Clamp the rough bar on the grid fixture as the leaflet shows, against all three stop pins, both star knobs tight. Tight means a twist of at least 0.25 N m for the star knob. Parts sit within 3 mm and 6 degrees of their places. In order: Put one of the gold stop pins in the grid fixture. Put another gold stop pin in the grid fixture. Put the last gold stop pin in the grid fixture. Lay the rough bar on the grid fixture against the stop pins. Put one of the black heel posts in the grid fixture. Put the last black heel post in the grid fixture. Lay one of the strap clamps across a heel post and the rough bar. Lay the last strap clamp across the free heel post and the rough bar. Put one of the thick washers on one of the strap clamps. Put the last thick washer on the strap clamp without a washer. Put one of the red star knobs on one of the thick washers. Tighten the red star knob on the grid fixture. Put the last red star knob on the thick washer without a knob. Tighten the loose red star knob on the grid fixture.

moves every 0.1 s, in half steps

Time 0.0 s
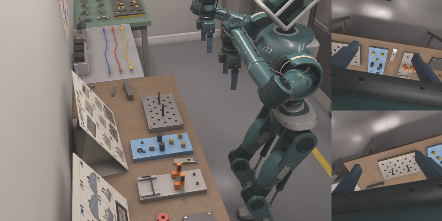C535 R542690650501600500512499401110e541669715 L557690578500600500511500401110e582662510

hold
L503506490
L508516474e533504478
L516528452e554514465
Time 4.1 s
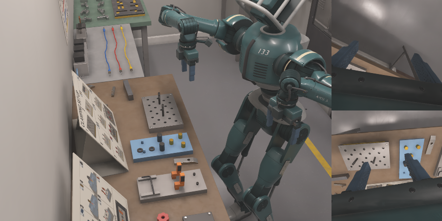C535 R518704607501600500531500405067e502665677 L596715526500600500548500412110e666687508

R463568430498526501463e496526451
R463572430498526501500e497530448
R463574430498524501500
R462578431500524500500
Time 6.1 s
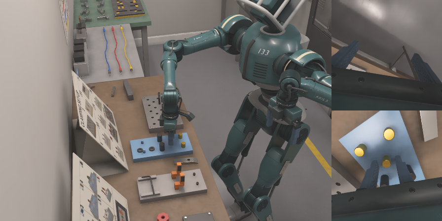C535 R501762574500600499490499400034e505694646 L596716526500600500548500412110e666687508

R500518500
hold
R500500500
R500500500500500500474
hold
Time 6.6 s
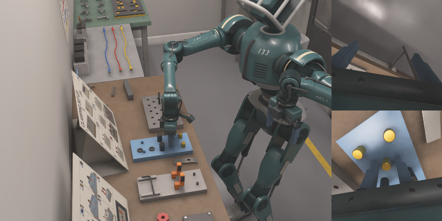C535 R501763574500600499490499400032e505695646 L596716526500600500548500412110e666687508

hold
hold
hold
hold
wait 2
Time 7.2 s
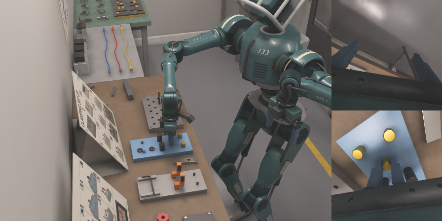C535 R501763574500600499490499400017e505695646 L596716526500600500548500412110e666687508

R500480500
R501456502
R501436508500502500500
R499432517500504500500
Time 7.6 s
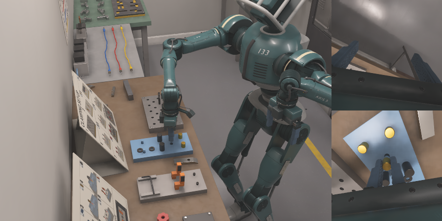C535 R501755575500600499490499401017e504691647 L596716526500600500548500412110e666687508

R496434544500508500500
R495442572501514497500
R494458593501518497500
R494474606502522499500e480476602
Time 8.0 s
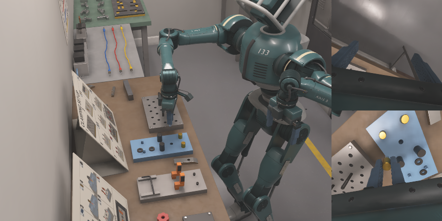C535 R500743588501600499481499402017e500685661 L596716526500600500548500412110e666687508

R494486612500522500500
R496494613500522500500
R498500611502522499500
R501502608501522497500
